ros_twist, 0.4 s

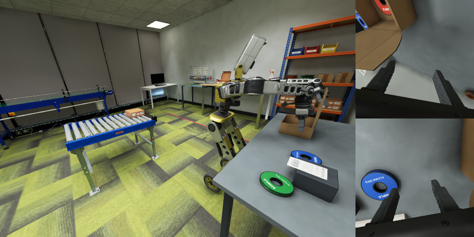R 501 -156 927, 17 1 -98, -2 100 0, 60. L 567 349 970, 35 -68 -64, 50 72 -49, 70. Base. Camera 516 -1115 1282, -70 62 -36, 68 73 -6

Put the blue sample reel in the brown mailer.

right_twist: {linear: {x: 0.063, y: -0.218, z: -0.046}, angular: {x: 0.00, y: 0.00, z: 0.00}}
right_gripper: {position: 0.060}
left_twist: {linear: {x: 0.000, y: 0.000, z: 0.000}, angular: {x: 0.00, y: 0.00, z: 0.00}}
left_gripper: {position: 0.070}
cmd_vel: {linear: {x: 0.000, y: 0.000}, angular: {z: 0.000}}
